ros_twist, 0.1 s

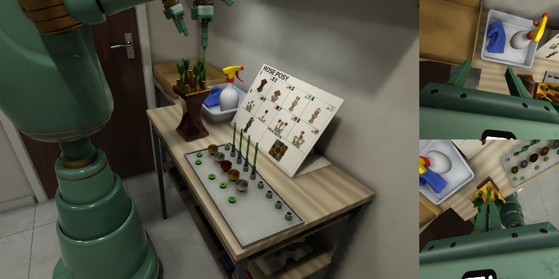R 490 -62 1181, 0 -3 -100, -43 -90 3, 4. L 566 262 1162, 38 -4 -93, -12 -99 0, 70. Base. Camera -7 -906 1393, 45 72 -53, 85 -52 1

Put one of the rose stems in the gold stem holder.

right_twist: {linear: {x: 0.001, y: 0.002, z: -0.039}, angular: {x: 0.00, y: 0.00, z: 0.00}}
right_gripper: {position: 0.000}
left_twist: {linear: {x: 0.000, y: 0.000, z: 0.000}, angular: {x: 0.00, y: 0.00, z: 0.00}}
left_gripper: {position: 0.070}
cmd_vel: {linear: {x: 0.000, y: 0.000}, angular: {z: 0.00}}
